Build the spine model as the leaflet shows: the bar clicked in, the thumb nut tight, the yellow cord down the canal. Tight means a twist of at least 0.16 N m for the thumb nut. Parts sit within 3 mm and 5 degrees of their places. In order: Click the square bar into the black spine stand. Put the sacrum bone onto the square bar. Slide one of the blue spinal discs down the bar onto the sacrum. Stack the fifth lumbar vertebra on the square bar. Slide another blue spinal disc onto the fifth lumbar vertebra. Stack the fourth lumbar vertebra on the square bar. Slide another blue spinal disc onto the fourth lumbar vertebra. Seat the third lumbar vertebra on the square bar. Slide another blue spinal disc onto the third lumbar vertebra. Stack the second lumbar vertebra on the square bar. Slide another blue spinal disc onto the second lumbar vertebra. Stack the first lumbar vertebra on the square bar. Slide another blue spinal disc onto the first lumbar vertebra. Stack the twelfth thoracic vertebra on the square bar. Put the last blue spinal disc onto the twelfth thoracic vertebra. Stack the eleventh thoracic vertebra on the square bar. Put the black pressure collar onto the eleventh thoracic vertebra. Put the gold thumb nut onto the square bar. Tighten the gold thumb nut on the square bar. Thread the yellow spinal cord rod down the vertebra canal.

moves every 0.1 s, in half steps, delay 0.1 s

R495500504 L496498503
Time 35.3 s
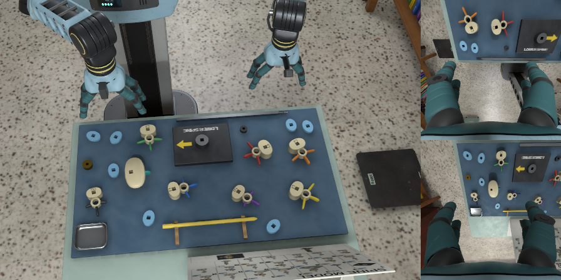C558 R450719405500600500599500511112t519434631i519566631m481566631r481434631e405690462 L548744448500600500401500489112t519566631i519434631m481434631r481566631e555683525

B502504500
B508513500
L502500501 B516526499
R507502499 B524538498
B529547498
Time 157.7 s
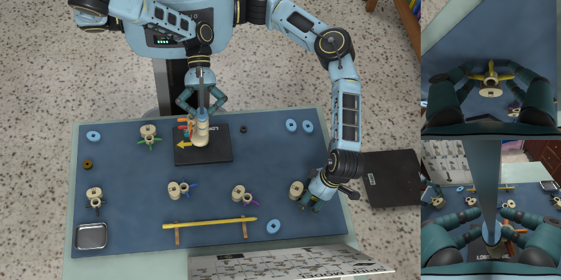C558 R500761426508552415400502492028t519478609i519522610m481522610r481478609e437684459 L575799390482598509457500410052t519534631i519465631m481465631r481535631e584728460

Rm500493497r500498501 Lt500488500i500512500m500512500r500488500
Rm500494498r500498502 Lt500488500i500512500m500512500r500488500
Rm500495498r500497502 Lt500488500i500512500m500512500r500488500
Rm500496498r500496502 Lt500495500i500510500m500511500r500489500
Rm500496498 Lt500495500i500505500m500505500r500495500
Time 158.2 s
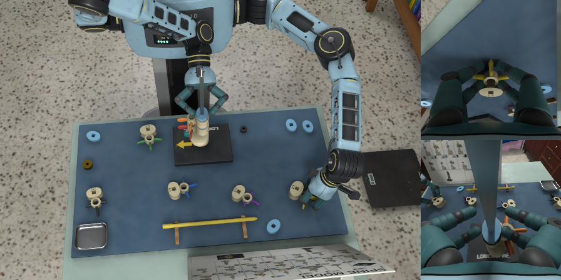C558 R500761427509552415400502491039t519472612i519528612m481523610r481476611e437684459 L575798390482598509457500410019t519517631i519482631m481481631r481519631e584728460

Rm500497499r500497501 Lt500498499i500502499m500504498r500497498
Rm500498499 Lt500493497i500509496m500512495r500488495
Rm500498500 Lt500488494i500518491m500521490r500478490
Rm500499500 Lt500485492i500523487m500528486r500472486
Rm500500501 Li500520489
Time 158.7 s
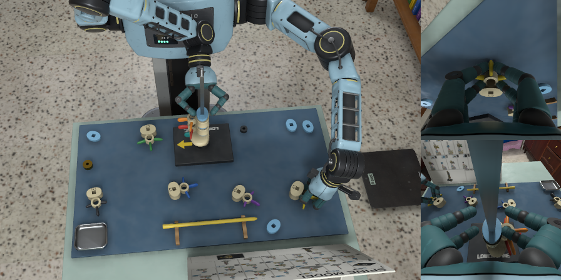C558 R500761427508552415400502492039t519472612i519528612m481524611r481472612e438684459 L575799390482598509457500410003t519510629i519491629m481484631r481517631e584728460

Lt500488495i500519490
R497496504502500500500m500501500 Lt500488495
R496490518512500500500m500501500
R495484538526500501500
R492476563546500504500m500501500
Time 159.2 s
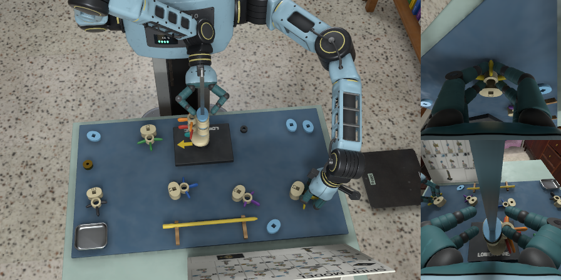C558 R500760427508554416400503492039t519472612i519528612m481526612r481472612e437684459 L575799390481598509457500410002t519509629i519491629m481484631r481516631e584728460

R487472579558500506500m500502500 L496494503
R478474574548502504500 L496474503
R466484556532506502500 L491448505500504500500
R444512529522526501500 L478420513500520500500
R422540508522548501500e479506489 L461404519500538500500
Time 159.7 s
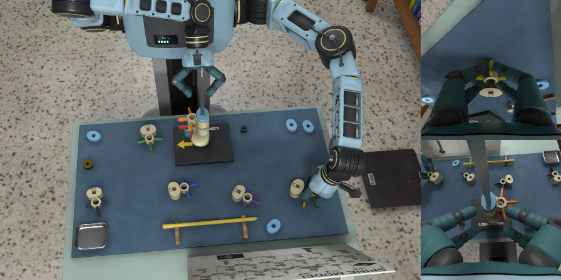C558 R497756441506577436400503494040t519472612i519528612m481528612r481472612e427684456 L574794390482598509456500410002t519509629i519491629m481484631r481516631e584727461

R410558494524566499500 L446404523500560500500
R405562489527574497500 L437412522500574500500
R405560487527578495500 L432418523502582500500
R405558487527578494500 L430420525502584500500
R405558489525578491500 L425420530502586500500
